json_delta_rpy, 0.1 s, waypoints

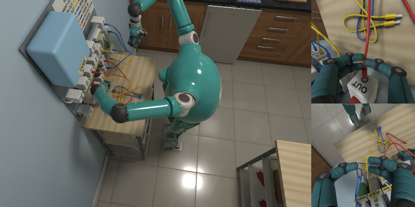R 350 -150 1203, 1 5 -100, 42 91 5, 20, tips 0 -19 130, 12 18 131, -12 18 131. L 540 58 962, 7 -57 -82, 10 82 -57, 0, tips 0 11 130, 12 -6 131, -12 -6 131. Base. Camera 95 749 2109, 7 -48 -88, -99 -15 0

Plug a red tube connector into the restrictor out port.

{"right": {"position": {"x": 0.6, "y": -0.3, "z": -0.3}, "rotation": {"roll": 0.0, "pitch": -0.1, "yaw": 0.6}, "thumb": {"thumb_x": 0.0, "thumb_y": -0.4, "thumb_z": 0.2}, "index": {"index_x": 0.0, "index_y": 0.3, "index_z": 0.2}, "middle": {"middle_x": 0.0, "middle_y": 0.3, "middle_z": 0.2}}, "left": {"position": {"x": 6.3, "y": 0.8, "z": 1.0}, "rotation": {"roll": 0.0, "pitch": -0.1, "yaw": 0.1}, "thumb": {"thumb_x": 0.0, "thumb_y": -6.4, "thumb_z": -3.5}, "index": {"index_x": 0.0, "index_y": 4.9, "index_z": -3.4}, "middle": {"middle_x": 0.0, "middle_y": 4.8, "middle_z": -2.3}}, "base": {"forward": 0.0, "left": -0.3, "turn_left": 0.0}}
